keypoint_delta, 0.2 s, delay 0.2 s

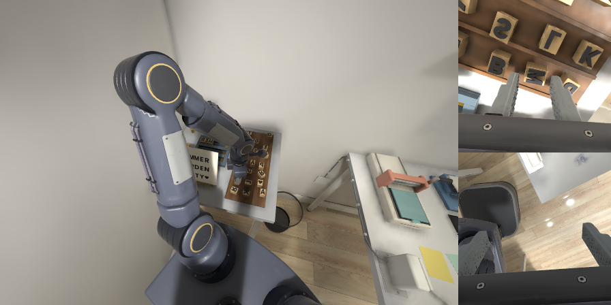R 530 249 -60, 0 100 0, 81 0 -59, 110. L 36 626 361, 0 100 0, 6 0 -100, 36. Base. Head 36 52. Camera 1483, 0 79 62, 100 0 0

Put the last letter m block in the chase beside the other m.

R500500500500500501500500501 L499522499499501499501501499 B500500500 E499500
